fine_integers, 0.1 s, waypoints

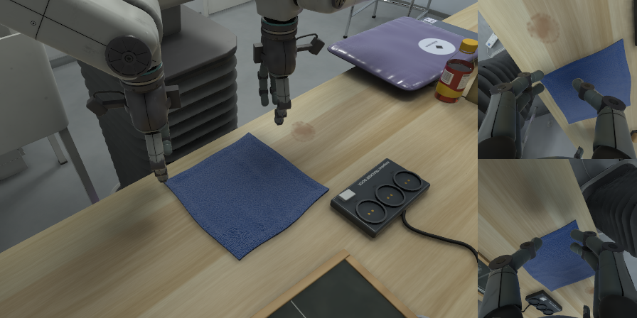R 385 -207 105, 0 0 -100, -88 47 0, 43, tips 0 -33 146, 12 28 147, -12 28 147. L 398 39 104, 0 1 -100, 88 -47 0, 44, tips 0 32 146, 12 -29 147, -12 -29 147. Camera 808 -378 517, -57 45 -69, 63 77 -2
38537,-20677,10517,16213,-26876,20,4345,0,-3252,14579,1152,2802,14668,-1152,2802,14669,39791,3919,10384,-26874,-16183,-33,4389,0,3239,14594,1152,-2860,14682,-1151,-2860,14682

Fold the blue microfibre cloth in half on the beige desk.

37112,-18924,8532,19280,-24830,77,3434,0,-2489,14417,1152,2225,14603,-1151,2225,14603,37537,2242,8515,-24812,-19225,27,3385,0,2437,14330,1152,-2244,14518,-1151,-2244,14518
